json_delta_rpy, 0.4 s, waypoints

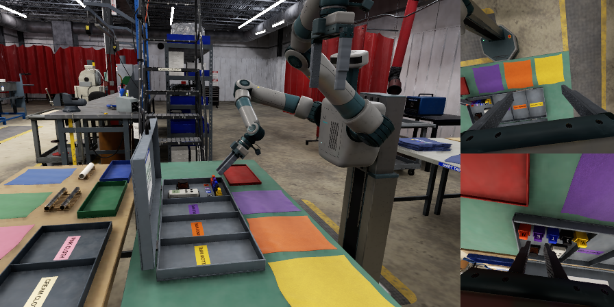R 634 -81 95, 67 0 -74, 0 100 0, 35. L 459 562 526, 0 0 -100, 0 100 0, 128. Base. Camera 862 1320 537, -19 -95 -24, -98 19 2

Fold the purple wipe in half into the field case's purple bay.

{"right": {"position": {"x": -70.2, "y": -13.6, "z": 30.9}, "rotation": {"roll": -0.1, "pitch": 25.5, "yaw": 0.4}, "grip": 0.30}, "left": {"position": {"x": 0.3, "y": 0.0, "z": 0.0}, "rotation": {"roll": 0.0, "pitch": -0.1, "yaw": 0.0}}, "base": {"forward": -0.1, "left": 0.1, "turn_left": 0.0}}
